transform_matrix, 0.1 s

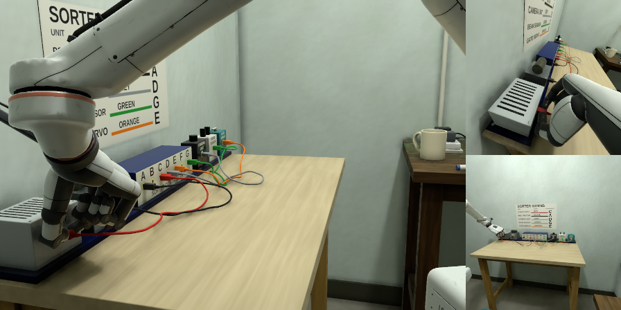R 708 -219 41, 35 -16 -92, -43 -90 -1, 0, tips 25 51 154, 26 80 157, 9 65 88, -14 61 79, -31 59 72. Base. Camera 512 452 303, -9 -97 -20, -99 10 -3
matrix: 0.834 -0.429 0.347 0.708 -0.399 -0.903 -0.156 -0.219 0.380 -0.009 -0.925 0.041; gripper: 0.000; thumb: 0.025 0.051 0.154; index: 0.026 0.080 0.157; middle: 0.009 0.065 0.088; ring: -0.014 0.061 0.079; little: -0.031 0.059 0.072
base: 0.000 0.000 0.000

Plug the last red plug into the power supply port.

matrix: 0.835 -0.428 0.345 0.708 -0.399 -0.904 -0.155 -0.218 0.378 -0.008 -0.926 0.041; gripper: 0.002; thumb: 0.025 0.049 0.154; index: 0.026 0.081 0.157; ring: -0.015 0.062 0.079; little: -0.031 0.060 0.071
